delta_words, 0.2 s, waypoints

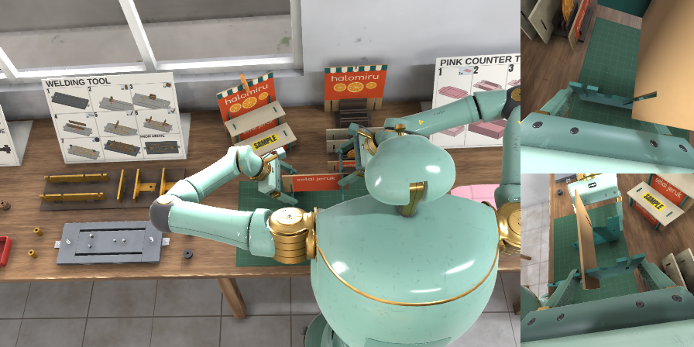R 105 1325 801, -66 75 1, 1 0 100, 93. L -41 1429 803, 65 76 -1, -1 -1 -100, 93. Base. Camera 1507, -8 86 51, 100 10 0

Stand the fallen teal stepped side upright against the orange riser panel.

R left 2 down 18 tipaway 0 close 8 L near 1 tipaway 0 close 8 B500500500
